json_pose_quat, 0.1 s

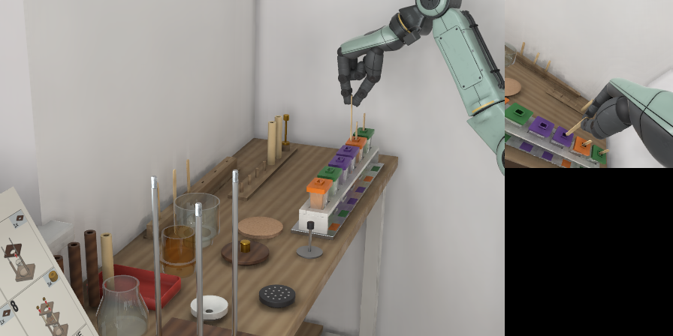R 457 224 209, 13 9 -99, 69 70 15, 0, tips 20 47 148, 23 62 150, 8 54 76, -14 51 67. Base. Camera -1054 955 681, 88 -30 -35, -32 -95 1
{"arm": {"position": [0.457, 0.224, 0.209], "rotation": [0.042, 0.379, 0.922, 0.065], "gripper": 0.000, "thumb": [0.020, 0.047, 0.148], "index": [0.023, 0.062, 0.150], "middle": [0.008, 0.054, 0.076], "ring": [-0.014, 0.051, 0.067]}, "base": [0.000, 0.000, 0.000]}

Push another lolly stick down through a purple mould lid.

{"arm": {"position": [0.458, 0.224, 0.206], "rotation": [0.044, 0.379, 0.922, 0.074], "thumb": [0.024, 0.061, 0.143], "index": [0.025, 0.047, 0.144], "middle": [0.008, 0.053, 0.076], "ring": [-0.014, 0.051, 0.068]}}
